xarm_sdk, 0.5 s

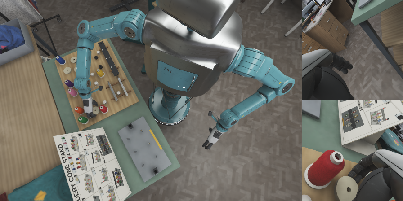R 435 -408 23, 1 0 -100, 95 32 1, 56, tips 15 8 124, 21 79 126, 4 79 125. L 294 325 -14, 0 0 -100, -100 0 0, 96, tips 15 12 123, 21 -106 124, 4 -106 125. Base. Camera 477 44 928, -27 -15 -95, -41 91 -3
right.set_servo_cartesian([434.8, -408.5, 23.4, 179.6, 0.0, 108.6])
right.set_gripper_position(497)
right.move_thumb(15.0, 7.8, 124.4)
right.move_index(21.1, 79.3, 125.6)
right.move_middle(4.1, 78.6, 125.2)
left.set_servo_cartesian([293.9, 324.8, -14.2, -180.0, 0.0, -90.0])
left.set_gripper_position(850)
left.move_thumb(15.2, 11.9, 123.1)
left.move_index(21.2, -105.6, 124.3)
left.move_middle(4.1, -106.2, 125.3)
base.move(0.0, 0.0, 0.0)

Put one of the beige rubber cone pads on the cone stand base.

right.set_servo_cartesian([436.6, -406.3, 59.1, 179.5, -0.1, 108.6])
right.set_gripper_position(305)
right.move_thumb(14.8, 15.6, 123.8)
right.move_index(21.2, 73.8, 124.8)
right.move_middle(4.0, 71.2, 124.6)
left.set_servo_cartesian([294.4, 324.5, -14.3, -180.0, 0.0, -90.0])
base.move(0.0, 0.2, 0.0)
